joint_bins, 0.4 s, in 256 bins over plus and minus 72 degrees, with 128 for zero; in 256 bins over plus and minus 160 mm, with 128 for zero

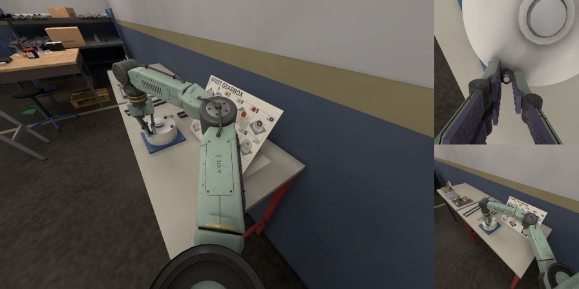R joints 16 107 -87 69 104 -98 44, 802 209 95, 1 0 -100, 18 -98 0, 12. Torso joints 613. Base. Head -8 42. Camera 239 -12 489, 73 -10 -67, -14 -99 0

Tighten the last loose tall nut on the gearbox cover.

126 132 122 126 133 132 212 1 129 128 128 128 128 128
